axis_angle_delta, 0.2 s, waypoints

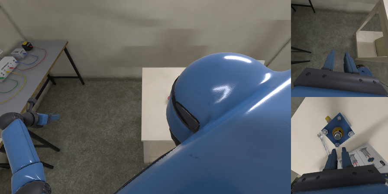R 41 -858 169, 0 -1 -100, 98 22 -1, 18. L 723 9 207, 31 -48 -82, -84 -54 0, 30. Base. Head -48 52. Camera 81 -56 876, 41 -46 -79, -74 -67 0

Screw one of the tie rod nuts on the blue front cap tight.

right position: 1.1 0.6 0.0; rotation: -0.01 0.02 1.00 29.0
left position: 0.0 0.0 0.0
base: 0.0 0.0 0.0
head: 0.1 0.0
